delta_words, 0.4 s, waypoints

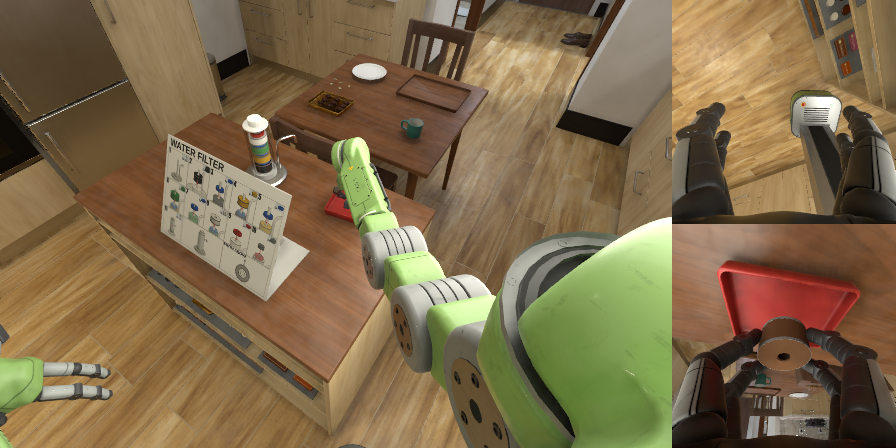R 61 716 725, 10 89 44, -98 1 22, 45, tips 19 -30 146, 18 31 146, -18 24 146, -18 -23 146. L -451 592 115, 0 100 0, 88 0 47, 126, tips 18 74 147, 18 -74 147, -18 -74 147, -18 74 147. Base. Head -28 50. Camera 793, 0 77 64, 100 0 0

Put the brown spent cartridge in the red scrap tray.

R right 1 down 1 away 7 tipaway 0 close 15t500514496i501480494m501485495r501515495 L right 0 B500501500 E501500
